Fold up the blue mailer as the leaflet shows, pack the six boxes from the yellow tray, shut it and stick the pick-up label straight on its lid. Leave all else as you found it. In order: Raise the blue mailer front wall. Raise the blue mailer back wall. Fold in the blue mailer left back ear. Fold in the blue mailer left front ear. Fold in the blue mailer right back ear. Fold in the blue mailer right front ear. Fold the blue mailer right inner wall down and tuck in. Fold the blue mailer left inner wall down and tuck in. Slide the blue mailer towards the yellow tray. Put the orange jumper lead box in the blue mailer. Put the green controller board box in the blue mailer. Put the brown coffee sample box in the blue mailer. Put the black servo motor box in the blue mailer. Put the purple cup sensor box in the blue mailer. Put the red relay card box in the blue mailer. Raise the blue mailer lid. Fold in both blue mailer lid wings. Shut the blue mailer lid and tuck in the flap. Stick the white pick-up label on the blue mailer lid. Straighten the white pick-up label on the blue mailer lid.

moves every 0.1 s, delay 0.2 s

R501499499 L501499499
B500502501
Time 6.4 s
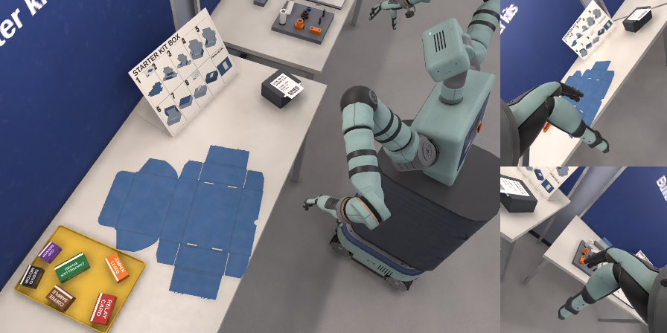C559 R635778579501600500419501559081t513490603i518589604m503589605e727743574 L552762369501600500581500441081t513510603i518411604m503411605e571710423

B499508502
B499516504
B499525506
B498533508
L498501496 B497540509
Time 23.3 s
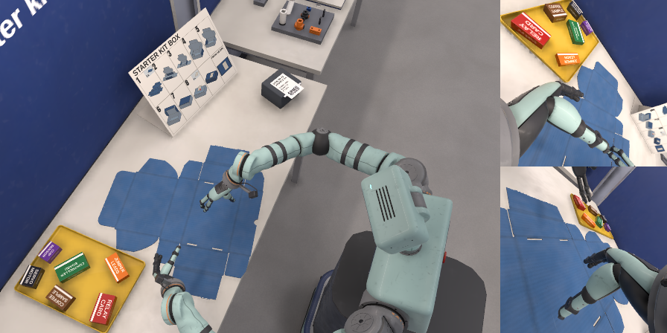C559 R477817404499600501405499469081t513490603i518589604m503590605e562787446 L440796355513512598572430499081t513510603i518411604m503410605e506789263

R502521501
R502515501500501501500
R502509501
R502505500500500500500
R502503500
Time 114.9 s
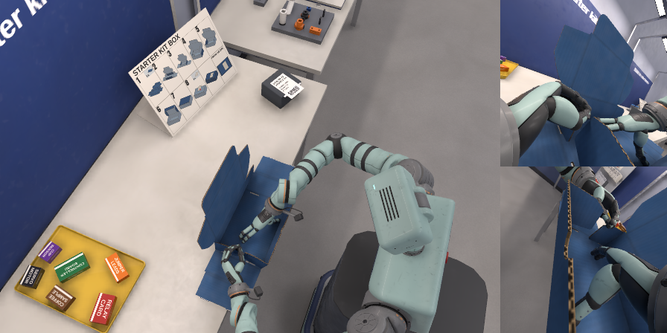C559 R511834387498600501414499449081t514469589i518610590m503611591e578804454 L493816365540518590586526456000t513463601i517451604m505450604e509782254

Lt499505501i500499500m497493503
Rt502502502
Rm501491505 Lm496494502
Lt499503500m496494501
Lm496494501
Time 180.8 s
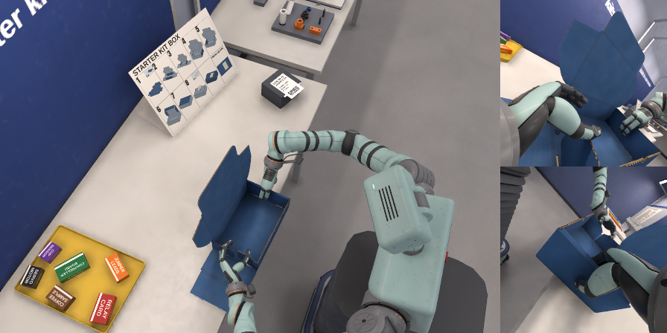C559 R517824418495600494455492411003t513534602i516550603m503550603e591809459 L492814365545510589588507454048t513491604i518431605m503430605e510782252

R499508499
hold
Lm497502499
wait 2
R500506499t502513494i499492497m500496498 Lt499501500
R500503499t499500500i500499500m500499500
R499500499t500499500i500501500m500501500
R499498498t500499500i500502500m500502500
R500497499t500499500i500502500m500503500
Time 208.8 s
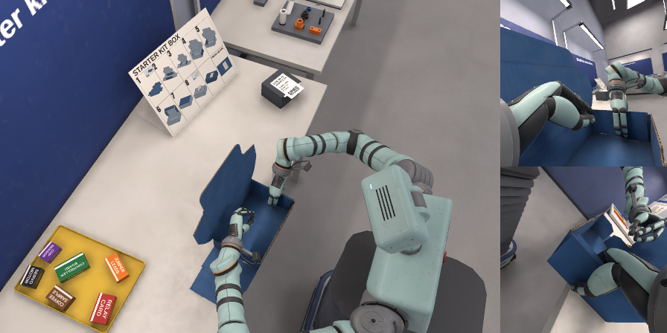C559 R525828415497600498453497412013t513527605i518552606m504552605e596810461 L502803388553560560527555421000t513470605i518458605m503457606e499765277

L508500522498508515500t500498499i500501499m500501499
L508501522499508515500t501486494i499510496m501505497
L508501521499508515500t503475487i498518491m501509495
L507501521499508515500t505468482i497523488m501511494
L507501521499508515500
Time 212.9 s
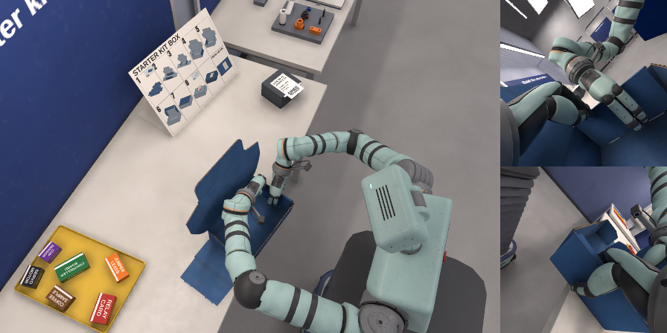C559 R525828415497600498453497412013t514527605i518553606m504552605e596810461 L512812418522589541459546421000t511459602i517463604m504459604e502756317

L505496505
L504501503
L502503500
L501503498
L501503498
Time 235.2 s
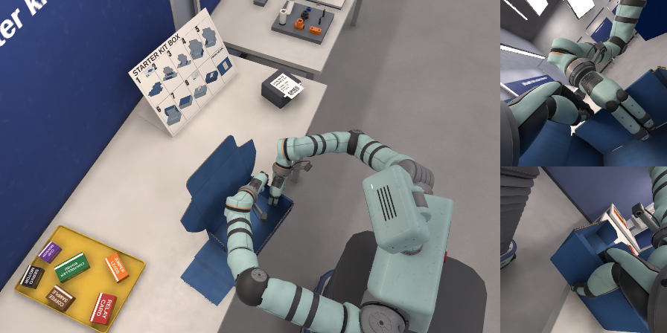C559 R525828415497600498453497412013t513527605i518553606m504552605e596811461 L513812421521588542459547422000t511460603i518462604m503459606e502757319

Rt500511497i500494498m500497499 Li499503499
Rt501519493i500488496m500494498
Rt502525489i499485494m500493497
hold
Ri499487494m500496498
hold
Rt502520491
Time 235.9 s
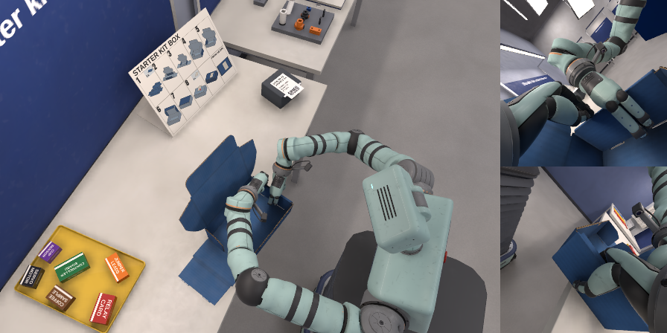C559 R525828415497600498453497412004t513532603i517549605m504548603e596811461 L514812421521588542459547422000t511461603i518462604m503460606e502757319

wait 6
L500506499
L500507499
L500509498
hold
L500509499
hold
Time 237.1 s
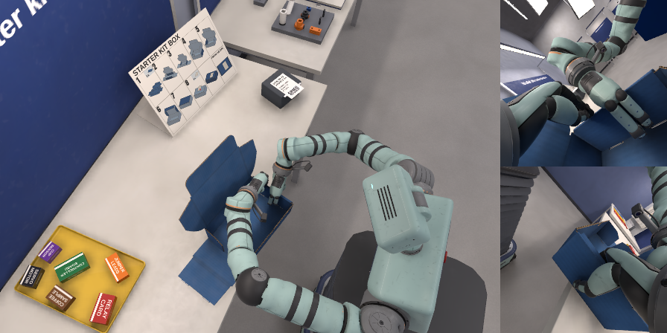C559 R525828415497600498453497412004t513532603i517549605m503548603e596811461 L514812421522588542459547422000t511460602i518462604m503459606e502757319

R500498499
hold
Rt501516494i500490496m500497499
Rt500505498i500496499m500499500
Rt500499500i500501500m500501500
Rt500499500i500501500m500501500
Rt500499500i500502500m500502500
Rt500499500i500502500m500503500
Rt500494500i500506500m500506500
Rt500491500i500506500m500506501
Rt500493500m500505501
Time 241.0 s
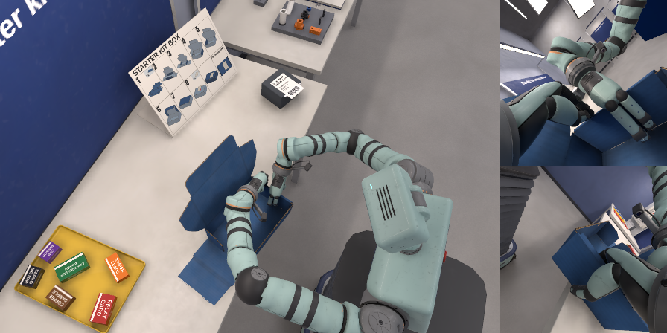C559 R525828415497600498453497412017t513524604i518552605m503553605e596810461 L513812421522589541459547421000t511461603i518462604m503460606e503756319

Rt500503500
Rt500503501
Rt500503501
Rt499500500i500498500
Rt500504498i500495499m500498499
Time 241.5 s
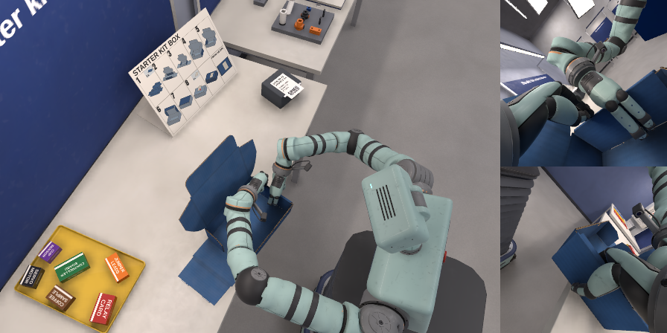C559 R525828415497600498453497412011t513527604i518553605m503550605e596810461 L513812421522589541459547421000t511461603i518462604m503460606e503756319

Rt500505498i500494499m500497499
Rt501506498i500493498m500496499
Rt500504499i500496499
Ri500496499
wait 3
Ri499495498 L500498499
Rt500505498 L500497499
Rm501497499 L499497497t502497499
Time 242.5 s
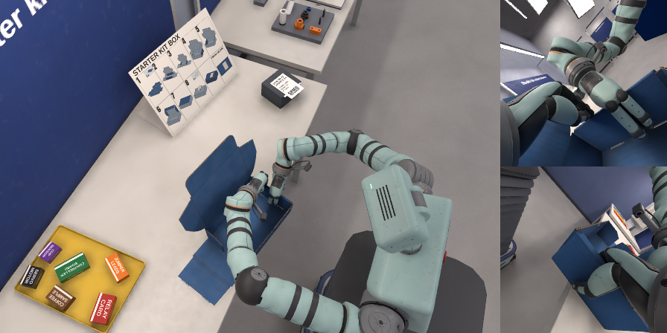C559 R525828415497600498453497412006t513530604i518550605m503548605e596810461 L513812421522588541459547421000t511461603i518462604m503460606e503756319

L498498495
L499499496
Rm500497499 L500501498
L501503498
L501504498
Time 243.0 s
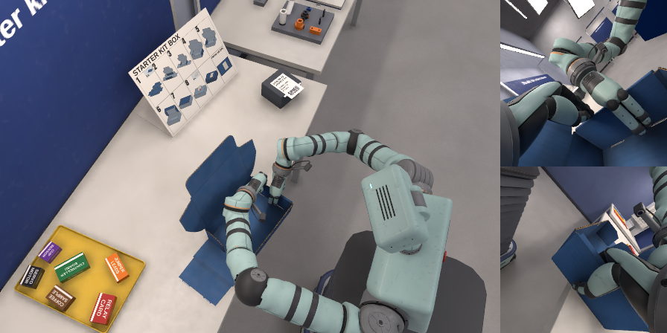C559 R525828415497600498453497412006t513530603i517549605m504547605e596810461 L513811420522588541459547421000t511461603i518463604m503459607e502756318

L501506499
L501507499
L501508499
L501509499
hold
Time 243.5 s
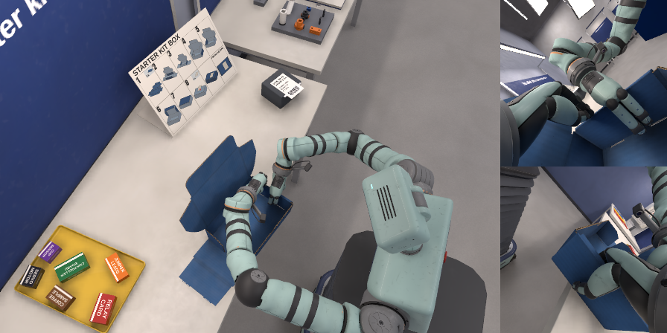C559 R525828415497600498453497412006t513530603i517549605m504547605e596811461 L513812420521588542459547422000t511461603i518462604m503459606e502757318

hold
hold
hold
Rt502514496i500491497m500494498
Rt504524489i499484493m500491495
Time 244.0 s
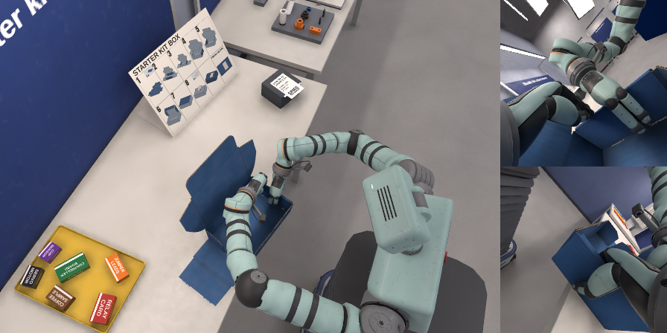C559 R525828415497600498453497412006t512530603i517549605m504547605e596811461 L513812420521588542459547422000t511460602i518462604m503458606e502757318

Rt505530485i499480491m501489494
Ri499480490
Rm501489494
Rt504529484
Rm499488494
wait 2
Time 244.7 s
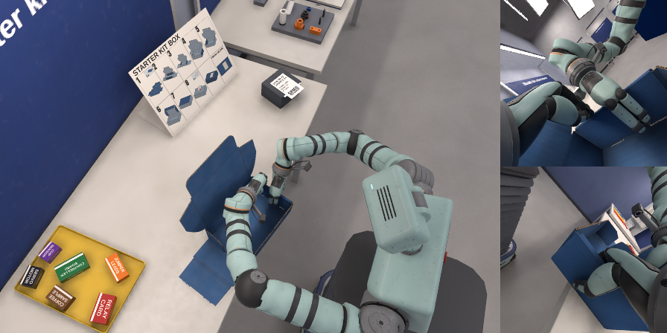C559 R525828415497600498453497412003t514531603i519548605m505546605e596811461 L513812420521588542459547422000t511460602i518462604m503458606e502757318

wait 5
Rt501516494i498490496m499494497
Rt501500500i500499500m500499500
Rt500499500i500501500m500501500
Rt500499500i501502500m501502500
Rt500499499m501502499
Rt500498500i500502500m501503500
Rt500493500i500507500m500509500
Ri499508500m498508500
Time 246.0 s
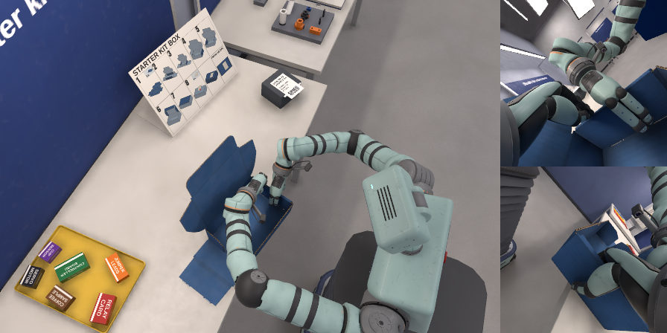C559 R525828414497600498453497412008t514529604i519551605m506549605e596811461 L513812420521588542459547422000t511460602i518462604m503458606e502757318

Rt499495501i499506500m498505500
Ri499501500m498502500
hold
Rm499500500
hold
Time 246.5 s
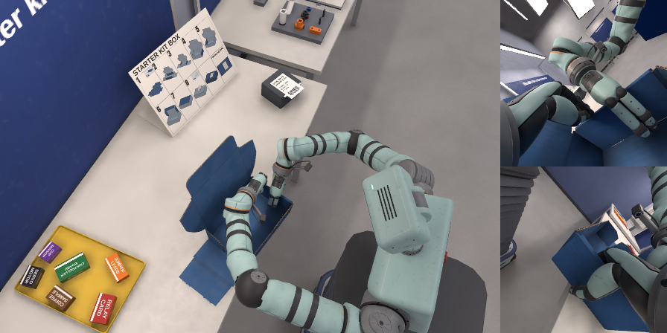C559 R525828414497600498453497412023t513522605i518557605m504557605e596811461 L513812420521588542459547422000t511460602i518462604m503458606e502757318

hold
Rt500506500i500495500m500495500 L501510499
L501511499
Rt500506500m500495500
Rt500506500i500495500m500495500
Rt500505500i500495500m500495500
Rt500506500i500495500m500495500
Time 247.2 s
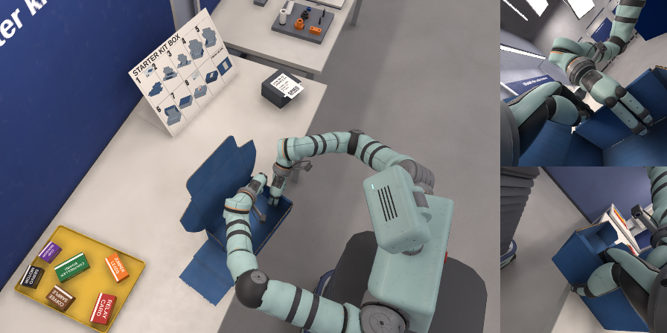C559 R525828414497600498453497412013t513527605i518552605m504552605e596811461 L513812420521588543459547422000t511460602i518462604m503458606e502757318

Rt500501500i499500500m500494500
Rt500500499m500496499
Rt500510496i499493497m500497498
Rt501519493i499488496m500496497
Rt502524490i499485494m500494496
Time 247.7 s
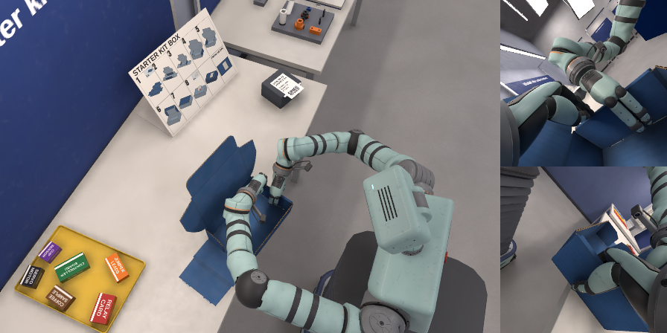C559 R525828414497600498453497412007t513529606i518550606m504547606e596811461 L513812420521588543459548422000t511460602i518462604m503458606e502757318

hold
Rt501517494i500490496m500495497
Rt500505498i501497499m500498499
Rt500499500i501501500m500501500
Rt500498500i500501500
Rt500498500i500502500m500502500
Rt500498500i500502500m500503500
Rt500495500i500505500m500507500
hold
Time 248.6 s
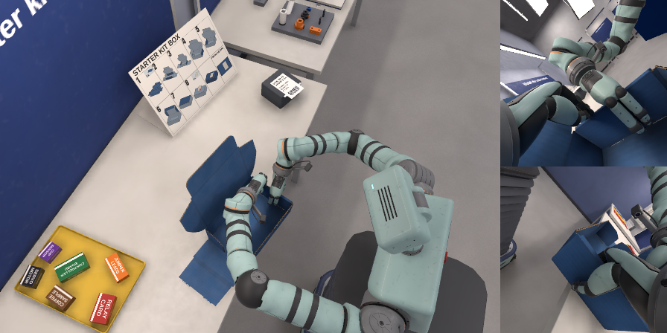C559 R525828414497600498453497412008t513529605i517551605m503548605e596811461 L513812420521588543459548422000t511460602i518462604m503458606e502757318

Rm501504500
Ri501500500
hold
hold
hold
hold
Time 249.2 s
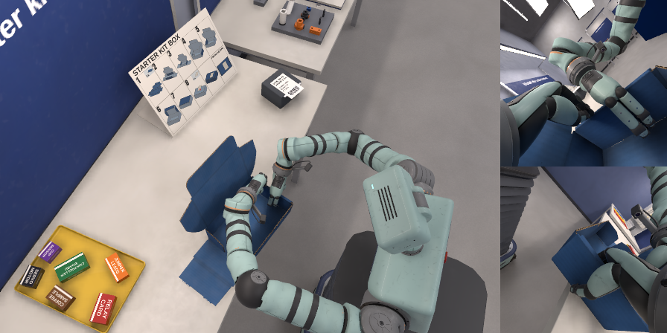C559 R525828414497600498453497412018t513524605i518554605m504555605e596811461 L513812420521588543459548422000t511460602i518462604m503458606e502757318

L501508500
L501505500
L501502500
L501499499
L501494498
L500489497
L501491497t502501501i500498501m500500499
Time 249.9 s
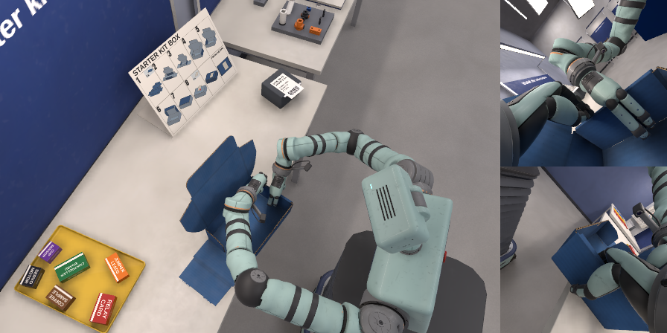C559 R525828415497600498453497412018t513524605i518554605m504555605e596811461 L512811420521588541459547421000t511461603i518463604m503459606e502756318

hold
Lm500500498
Lt502501500
Lt502500500i499501500
Lt503498499i499502499m500503498
Lt503493498i499505498m501505498
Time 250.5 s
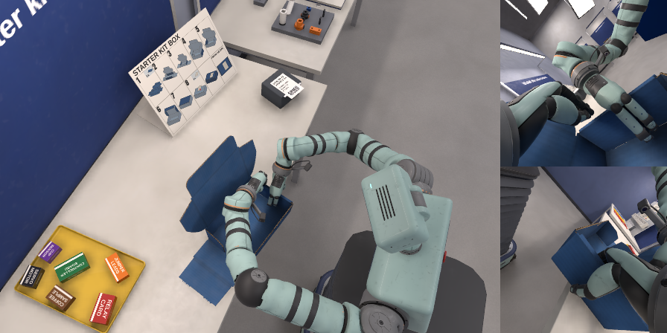C559 R525828415497600498453497412018t513524605i518554605m504555605e596810461 L512809419522589541459546421000t511460603i518461605m503458605e502754317

Lt504490496i499507497m501506497
Rt500506500i500495500m500495500 L499497495501500499500t503494497i500503498m501502498
L497493487503500499500t502512502i501485503m500488501
Rt500506500i500494500m500495500 L495489477504499498500t503527503i501469503m500471502
Rt500506500i500499500m500495500 L494487469505499497500t502534503i502466501m500469500
Rt500501500m500495500 L492485465507498495500t501531501i499475499m500478499
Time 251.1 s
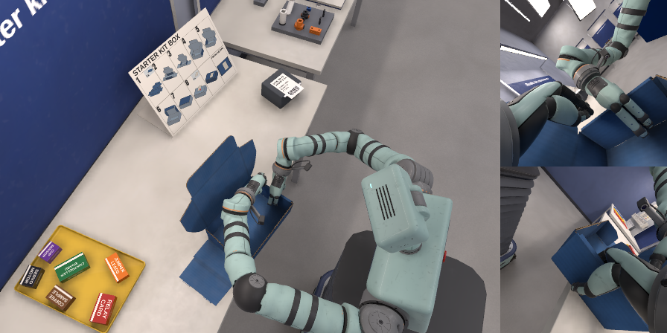C559 R525828415497600498453497412010t513528605i518551606m504551605e596810461 L511807416522587544460549423000t510461602i518457605m504452606e501754314

Rm500495500 L492486462507496493500t500518499i499487498m500490498
Rt500508498i499494499m500498499 L492490463506494491500e498509458
R500499500501498500500t501520493i499487496m500495497 L493493466505492489500
R499499501501497500500t503530486i499482492m500493495 L494495469505491488500
R499499501500497500500t503531484i499481490m500491494 L494498470505491488500
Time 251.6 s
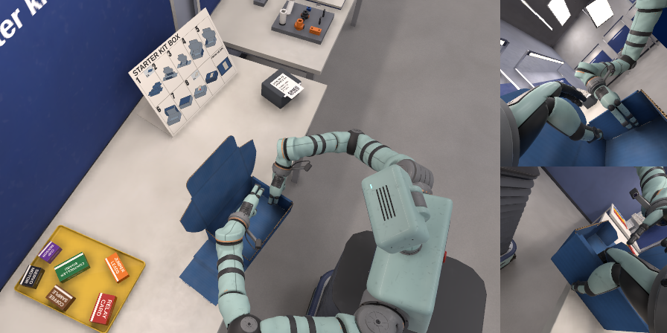C559 R525828415497600498454497411006t513529605i518549606m504547606e596810461 L507800397528578556474562426059t513496604i518425605m503425606e498756291

R498499501500496500500i497480490m500491495 L495498470505491489500
R498498501500495500500 L495497470505491489500
R499498501500495500500m501489495 L495496470505491488500
R499498502500496500500t505529485 L497497469505491488500
R499498502500495500500 L497497469505491489500
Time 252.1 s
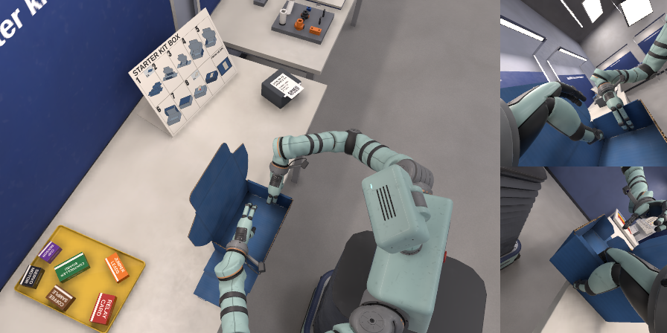C559 R523828416498600498461497408003t512532604i517548605m503548605e594809461 L503799381533566568502571430060t513497604i518424605m503425606e501765269

R498498502500495500500 L496497469505491489500
R498498502500496500500 L496497470505491488500
R499499503501496500500 L496497471505491488500
R499499502500495500500 L498500473504491488500
R499499502500495500500 L502504474503492488500
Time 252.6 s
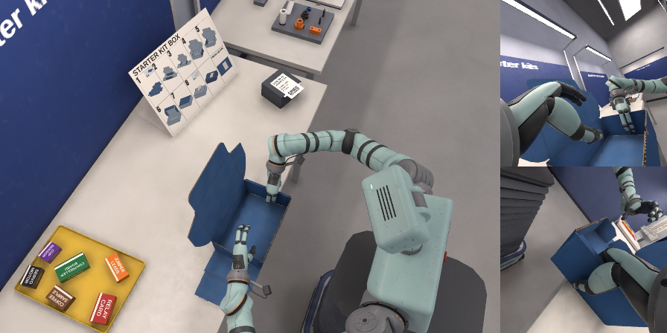C559 R522828417498600498469497405003t513532605i517548605m503547605e592808460 L501797364532552579531573439060t513497604i518424605m503425606e510771251

R499499502500495500500 L505507475503493487500
R499499502500495500500 L507510477502493486500
R499499502500496500500 L508512477502493486500
R499499503501496500500 L509512477502493487500
R499498502501497500500 L509512477502494487500
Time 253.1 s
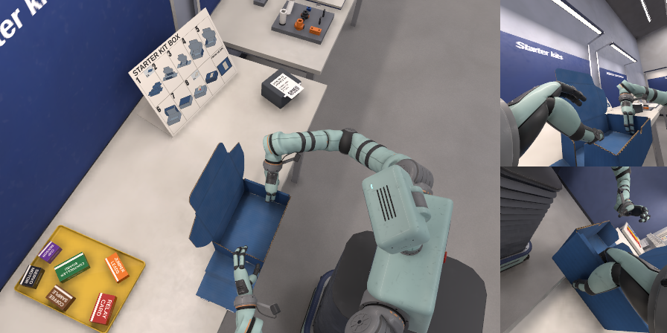C559 R521828418498600498478497402003t514532605i517549605m503547605e590807460 L502800350531540586557565449060t513497604i518424605m503425606e521772238

R499498501500498500500t502529485 L508512478502494486500
L507512479501494486500
R501499500 L507512479501494487500
L508512478502493487500
L508512477502493486500
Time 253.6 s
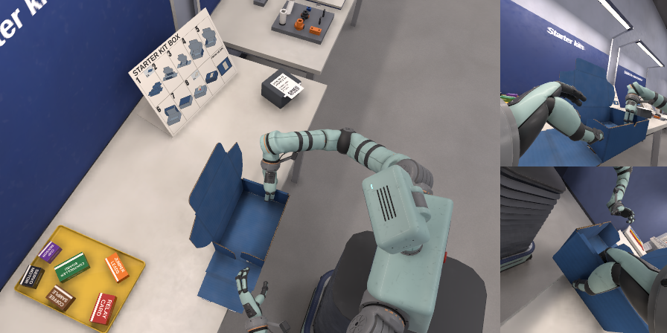C559 R520828419499600498482498402003t514532605i517549605m503546605e588806459 L505807338529530591578548460060t513497604i518424605m503425606e529768231

L508516478501494487500
L507524479501495489500
L506529482501497492500e499513499
Rt501529485 L505531489
L503527495500500499500
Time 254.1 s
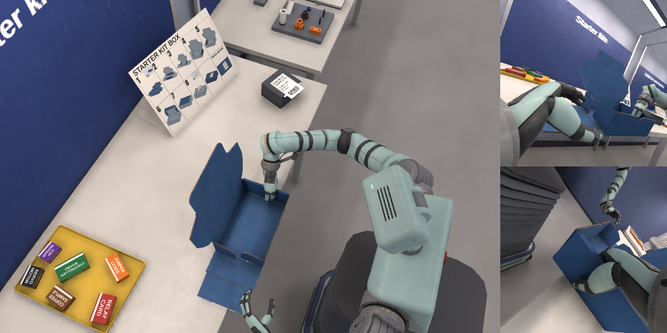C559 R520828419499600498482498402003t514532605i517549605m503546605e588806459 L508818325524521595591529471060t513497604i518424605m503425606e534766228

R501498500500499501500 L502519496
L502511497
R501498500500500500500
R501499501
hold
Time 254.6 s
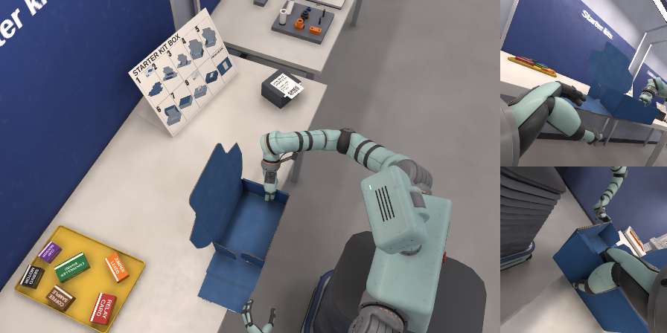C559 R520828419498600498482498402003t514532605i517549605m503546605e588806460 L509829322524520595592527471060t513497604i518424605m503425606e533775228

hold
Rt500529485
hold
R502498500 L502498501
hold
L501499501
hold
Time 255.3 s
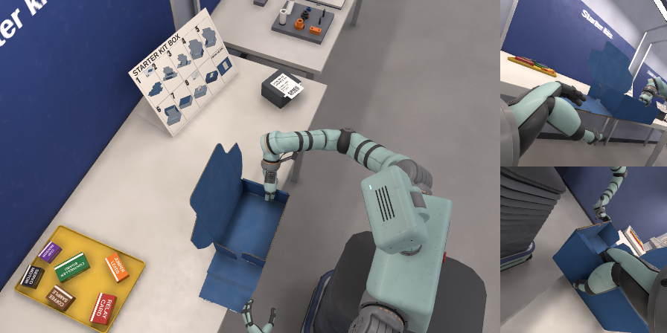C559 R520828419498600498482498402003t513532605i517549605m503546605e588806460 L509829323524520595592527471060t513497604i518424605m503425606e533775228

hold
Rt499522490i500484493m501493497 L503500498
R501497500t499508497i500495498m500498499 L504502495
R501491500t500499500i499500500m500501500 L506504493500499502500
R501485500t500499500i498501500 L507506493501499503500
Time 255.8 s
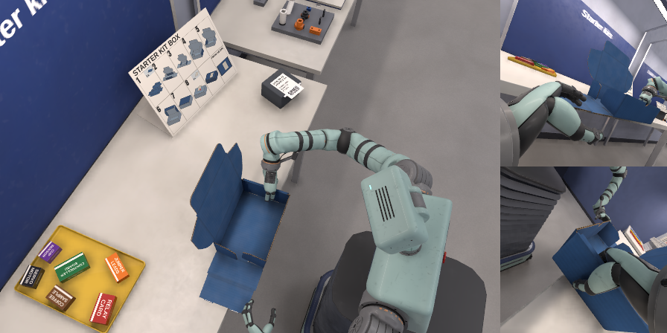C559 R520828419498600498482498402004t513532605i518549605m504547605e588806460 L510830322524520595592527471060t513497604i518424605m503425606e533775228

R502478499t500499500i499502500m500501500 L506506494502499505500
R502472500t500498500i500502500m500502500e494486502 L504506494502498507500
R501469500t500494499i500506499m500506499 L502506495502498508500
R500469499500501500500t500491499i501510499m500510499 L502506495502498508500
R497476495499505500500t500493500i501508500m500508500 L503505496502498508500
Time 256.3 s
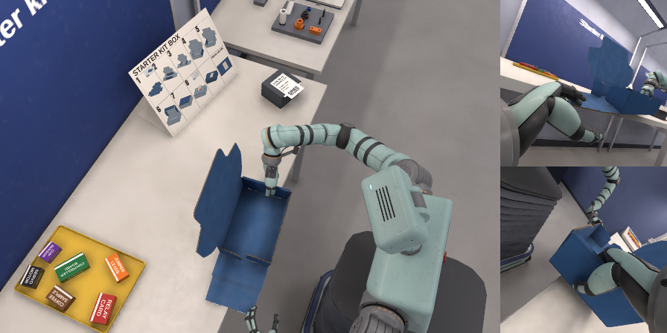C559 R520819419498600498482498402009t513529605i517552606m503550606e586801461 L512833319520520596590535474060t513497604i518424605m504424606e534778227

R494484492499509500500i501502500m500504500 L503505496502498508500
R493491490499512500500 L502505496502498508500
R493496489499513501500i500498500 L502506496501498508500m499500499
R492498487499513501500 L500507498502498508500
R491501485499512500500m500500501 L498509500502498508500
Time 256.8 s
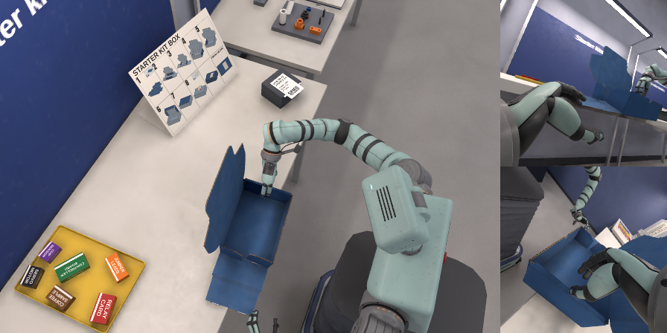C559 R517808415498600498468497405025t513521605i518558605m503558605e583795462 L512838316513518598584551480060t513497604i518424605m504425605e536785227

R489508481499507500500 L496510502502498507500
R488514479500503501500 L494510504502498507500
R488518479e488517482 L494510505501498507500m500500501e497518508
R488519481 L494509505501498507500
R491522485 L493507506501498507500
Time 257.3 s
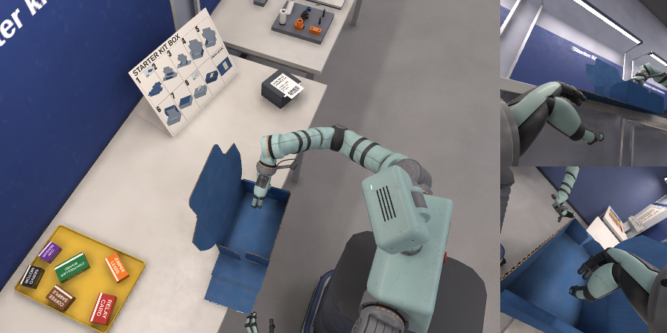C559 R511813405497600497454496411025t513521605i518558605m503558606e579798458 L510844317507515599576563485060t513497604i518424605m503424605e537795229

R495524489 L491504507501499506500
R498525494 L490501509500500506500
R500523498 L490498509500499505500
R501516499 L490497508500499504500
R502509499 L491498507500500504500
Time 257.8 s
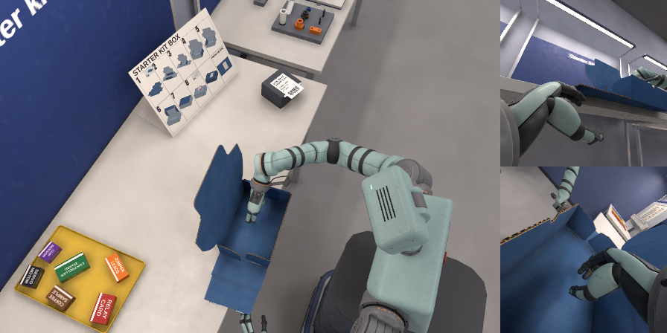C559 R506827399497600497454496411025t513521605i518558605m503558606e576807450 L504847321503514599568572488060t513497604i518424605m503424606e536803234

R501504500 L494498505500500503500
R501504500 L496498504500500502500
hold
R500505501
Rt501501500
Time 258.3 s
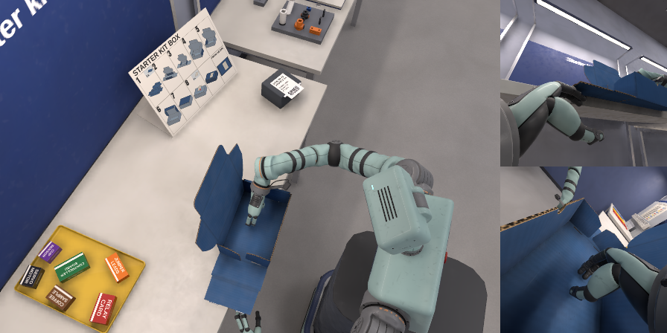C559 R506830398497600498454497411025t512520605i518558605m503558606e577810449 L500847324502513599564576488060t513497604i518424605m503424606e534805237

hold
hold
R501504500 L503495500499499501500
L507491499499498502500
L510487499500498503500
L510483500500498503500
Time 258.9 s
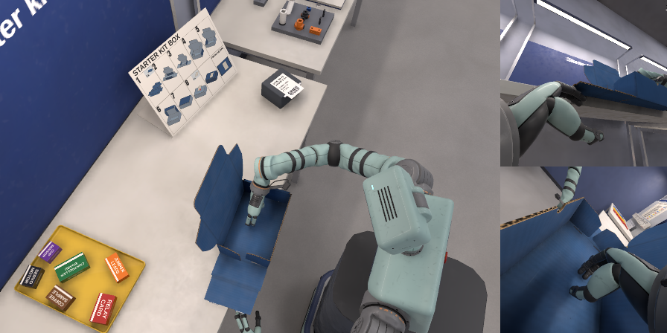C559 R506830398497600498454497411025t513521604i518558605m503558606e577810449 L501846324502514599564576488060t513497604i518424605m503424606e534805236

L506480501500499505500
L502477502499501507500
L500476502498502508500
L499476502497502508500
L499476504496502508500
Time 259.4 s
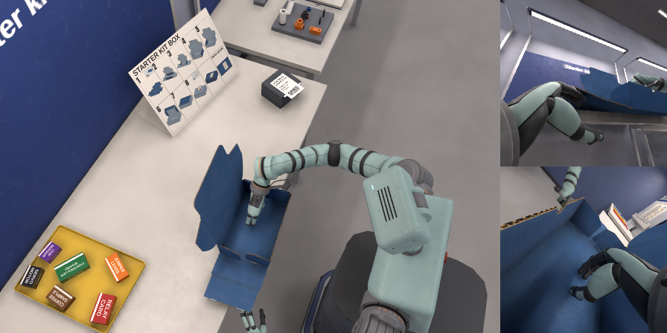C559 R506830398497600498454497411025t513521604i518558605m503558606e577810449 L504837323498515599557581489060t513497604i518425605m503424606e535799232

L500476507495502509500
Rt500502500 L500479508495503509500i500498500
L500482508495504508500
L501482508494505508500
Rt501502500 L501483509494505508500i500497500
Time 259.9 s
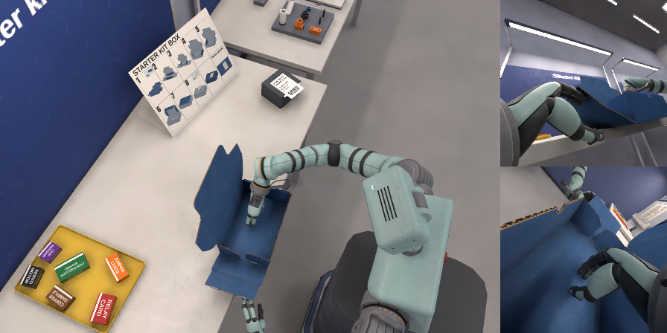C559 R506830398497600498454497411025t513521604i518558605m503558606e577810449 L504826326499523597543588479059t513497604i518426605m503424606e533788230

L500485510494506508500
L500486511494506507500
L499487511494506507500i501497499
L498488511494506507500
L497490512494506507500
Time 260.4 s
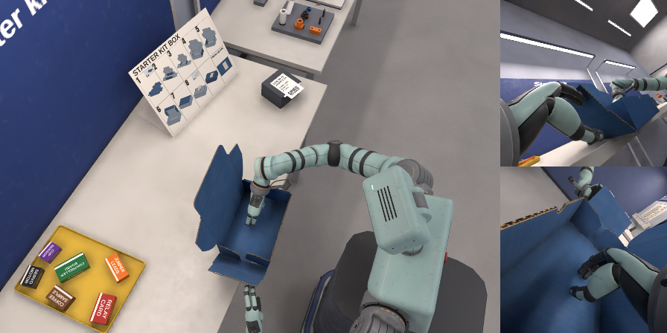C559 R506830398497600498454497411025t513521604i518558605m503558606e577810449 L504819330504533594528590467060t513497604i517425606m503424606e530780231

L496491512494507507500
L495492512494507506500
L495493513494507506500i500499500
L494494514495507506500
Rt501502501 L492495515496508506500
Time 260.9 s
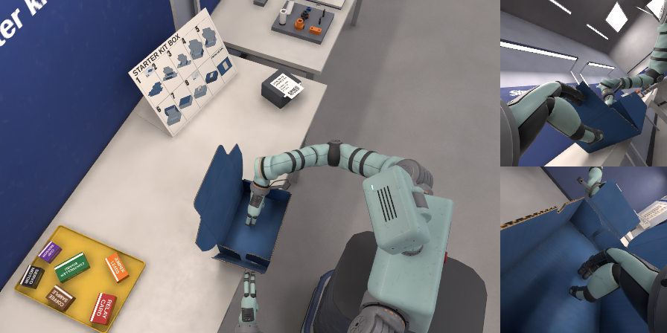C559 R506830398497600498454497411025t513521604i518558605m503558606e577810449 L502814337511546588510588453061t513497604i518423605m503424606e526777233

L492496517496509505500i500500501
L491496517496508505500
L490498515496508505500
L490502512497508504500i499500500
L492502509498505502500
